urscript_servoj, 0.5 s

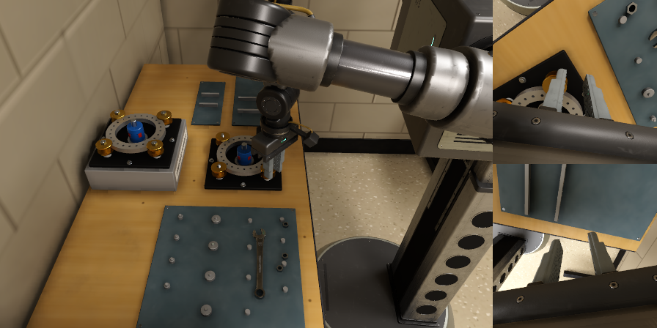R joints 116 59 -120 127 -76 6 -55, 410 -383 160, 0 1 -100, 50 -87 0, 36. L joints 104 4 -122 119 -56 -2 -18, 399 70 76, 0 0 -100, 62 78 0, 24. Torso joints 738. Base. Camera 399 752 727, 7 -73 -68, -100 -10 0
servoj([2.0200, 1.0248, -2.0984, 2.2085, -1.3217, 0.1045, -0.9552]) # right
rq_move(173) # right
servoj([1.8139, 0.0704, -2.1335, 2.0744, -0.9774, -0.0346, -0.3215]) # left
rq_move(199) # left
set_torso([0.738])
set_base([0.000, 0.000, 0.0000])

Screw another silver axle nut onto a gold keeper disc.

servoj([2.0276, 1.0259, -2.0963, 2.2102, -1.3266, 0.1118, -0.9546]) # right
servoj([1.8047, 0.2387, -2.1649, 2.2508, -1.0060, -0.1462, 0.6012]) # left
set_torso([0.735])
